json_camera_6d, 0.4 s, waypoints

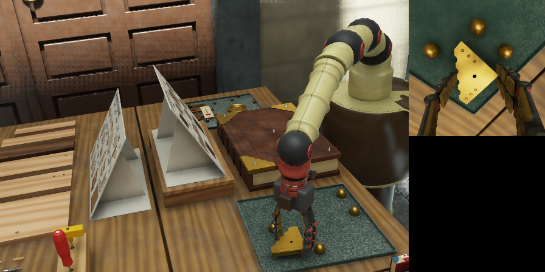R 234 274 1198, 8 88 46, 78 24 -58, 75. Base. Camera 1720, -7 -88 -46
{"arm": {"position": [0.234, 0.274, 1.198], "rotation": [0.624, -0.405, 0.668, 0.778, 0.238, -0.582], "gripper": 0.075}, "base": [0.000, 0.000, 0.000]}

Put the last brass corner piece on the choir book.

{"arm": {"position": [0.229, 0.195, 1.162], "rotation": [0.624, -0.404, 0.669, 0.778, 0.238, -0.581], "gripper": 0.069}, "base": [0.000, 0.000, 0.000]}
